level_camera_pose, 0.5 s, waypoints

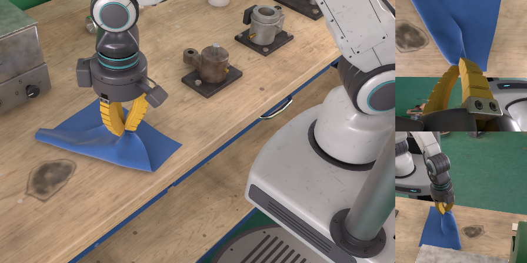R -93 572 574, 0 100 0, 45 0 89, 1. Camera 635, 5 71 71, 100 -7 0
R477643394500600500545500589001

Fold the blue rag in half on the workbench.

R482648400500600500567500574001
